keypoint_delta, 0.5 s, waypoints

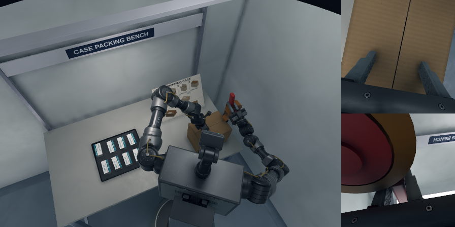R 421 1253 923, -48 -37 80, -88 17 -45, 22. L 272 1441 835, 39 90 20, 45 0 -89, 76. Base. Camera 1649, 1 83 55, 100 -2 0

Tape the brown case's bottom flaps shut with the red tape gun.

R474508488476502487515498507 L500506501500502495496502503 B500500500
